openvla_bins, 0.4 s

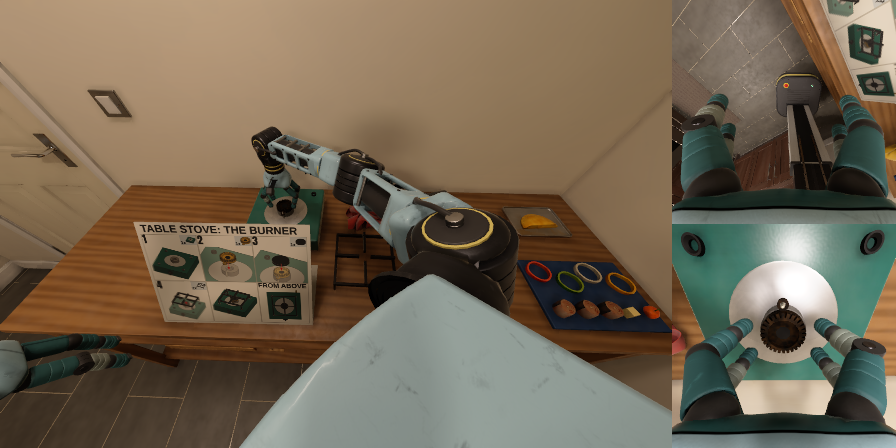R -185 -80 782, 0 65 76, -100 -4 3, 62, tips 19 -40 131, 19 39 131, -19 39 131, -19 -39 131. L -350 216 279, 0 64 77, 62 -60 51, 112, tips 19 66 131, 19 -66 131, -19 -66 131, -19 66 131. Base. Head -52 50. Camera 671, 0 -64 -77

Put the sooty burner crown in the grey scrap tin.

128 133 134 128 128 128 145 128 128 128 128 128 128 128 128 128 128 128 128 128 128 128 128 128 128 255 128 128 128 128 128 128 128 128 128 128 128 128 128 128 128 128 128
